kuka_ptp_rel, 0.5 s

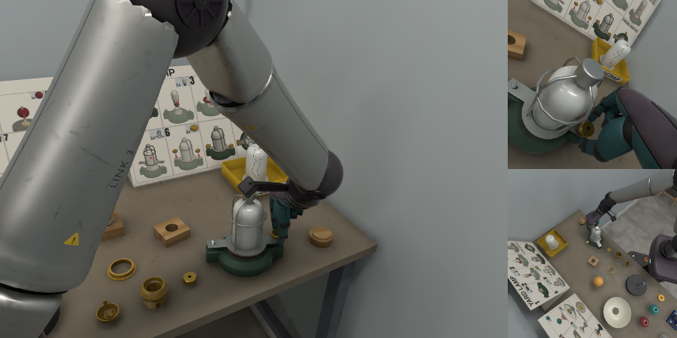R joints 17 36 -2 100 60 37 -104, 570 -56 66, 1 0 -100, 78 63 1, 17, tips 16 24 125, 16 68 126, 6 45 70, -10 42 61, -22 41 56. Torso joints 587. Camera 6 -278 558, 77 39 -50, 48 -87 6

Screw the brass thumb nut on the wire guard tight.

PTP_REL {A1 -0.02, A2 0.04, A3 -0.01, A4 -0.05, A5 -0.03, A6 0.02, A7 0.04}
GRIP(0.0)
SET_thumb({thumb_x -7.5, thumb_y 15.2, thumb_z -1.1})
SET_index({index_x 6.6, index_y -13.9, index_z -2.1})
